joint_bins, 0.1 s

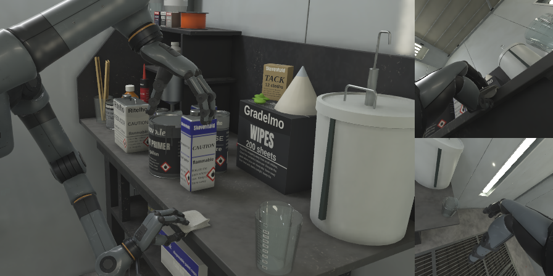R joints 95 37 -51 78 -117 96 -126, 595 38 401, 0 0 -100, 100 0 0, 96, tips 17 -13 122, 29 106 123, 6 107 125, -18 107 121. L joints 10 25 -52 61 -86 -103 128, 518 295 8, 66 74 -14, -10 -11 -99, 22, tips 17 -18 124, 24 -56 125, 6 -57 125, -13 -40 66. Torso joints 826. Camera 857 -715 598, -25 92 -30, 96 27 3

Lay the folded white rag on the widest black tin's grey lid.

128 128 128 128 128 128 128 255 128 128 128 128 128 128 128 128 128 128 128 128 128 128 128 128 128 128 128 44 128 128 128 128 129 128 128 129 128 128 128 128 128
